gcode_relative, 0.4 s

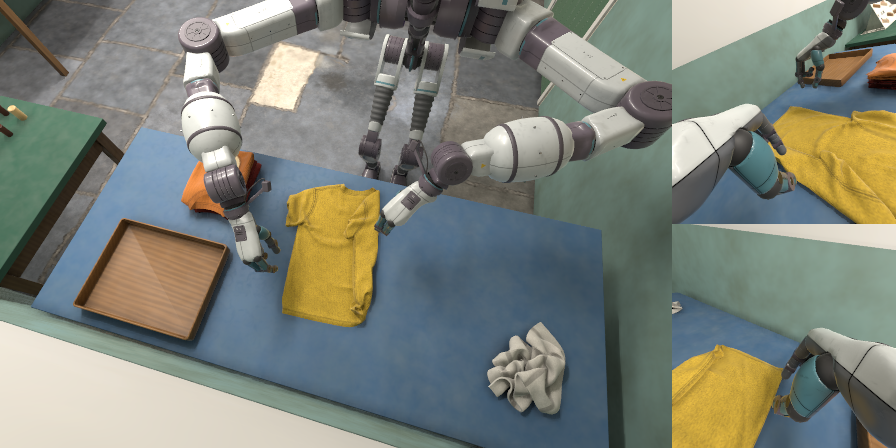R 886 -249 130, -1 38 -92, 98 19 6, 18, tips 21 31 153, 23 85 155, 9 54 93. L 708 38 159, 0 -19 -98, -89 45 -8, 19, tips 22 -30 153, 23 -85 155, 9 -54 93. Base. Camera 1121 14 1053, -38 -12 -92, -25 97 -2

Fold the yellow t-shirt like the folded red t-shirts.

T1 G91 G1 X7.0 Y3.6 Z-7.6 A0.0 B0.0 C-0.5 S18.1
T2 G91 G1 X-5.3 Y-28.4 Z-3.9 A-0.2 B0.6 C2.1 S19.4
